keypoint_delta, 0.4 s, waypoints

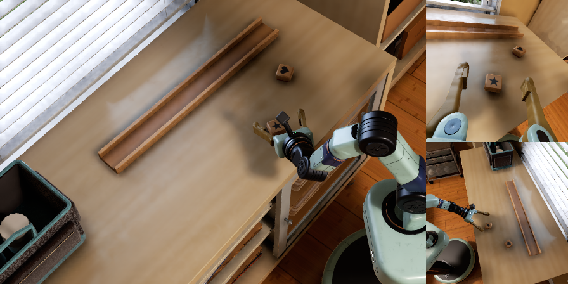R 90 1441 970, -27 44 86, 95 0 30, 100. Camera 1510, -4 84 54, 100 5 0

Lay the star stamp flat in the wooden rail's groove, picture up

R500503502499500500499500501
